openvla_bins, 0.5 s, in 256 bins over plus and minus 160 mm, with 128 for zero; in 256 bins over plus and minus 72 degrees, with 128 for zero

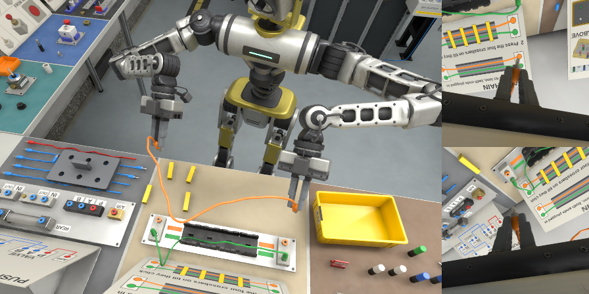R -175 -14 756, -14 97 17, 87 21 -46, 12. L 180 136 654, -18 98 11, 85 21 -48, 12. Base. Camera 877, 2 -58 -81

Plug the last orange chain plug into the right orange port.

79 125 126 135 105 138 1 129 126 127 134 103 138 0 128 128 128
